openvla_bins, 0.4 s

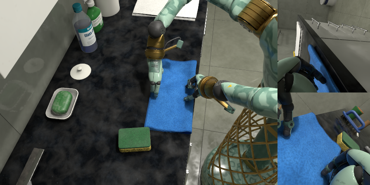R 63 -12 884, 7 59 80, -18 80 -57, 26, tips 12 12 104, 13 66 105, 6 36 62. L 166 -2 870, -49 43 76, -17 80 -57, 25, tips 11 -13 104, 12 -66 105, 6 -37 62. Camera 724, -7 -59 -81

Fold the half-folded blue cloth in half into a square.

128 128 128 128 128 128 26 128 132 128 128 124 128 128 128 128 128 128 128 128 128 128 24 128 124 128 128 132 128 128 128 128
